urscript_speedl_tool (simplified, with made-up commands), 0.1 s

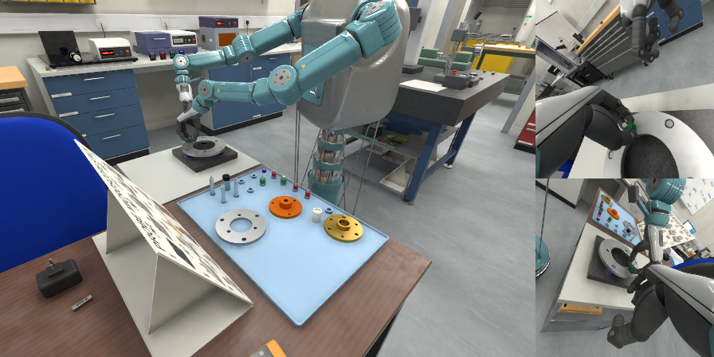R -328 412 1142, 0 100 1, 20 1 -98, 30, tips 16 16 107, 16 78 107, 6 44 74. L -292 442 985, 0 100 0, 99 0 -13, 11, tips 15 -32 124, 24 -59 125, 6 -59 125. Base. Camera 514, 2 53 85, 100 -3 0

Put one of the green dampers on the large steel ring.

right: speedl(in_tool([0.000, 0.000, 0.000, 0.00, 0.00, 0.00]), a=5)
right: rq_move(176)
right: set_thumb([0.000, 0.000, 0.000])
right: set_index([0.000, 0.000, 0.000])
right: set_middle([0.000, 0.000, 0.000])
left: speedl(in_tool([-0.002, 0.000, 0.013, 0.00, 0.00, 0.00]), a=5)
left: rq_move(255)
left: set_thumb([0.000, 0.000, 0.000])
left: set_index([0.000, 0.000, 0.000])
left: set_middle([0.000, 0.000, 0.000])
set_base([0.000, 0.000, 0.00])
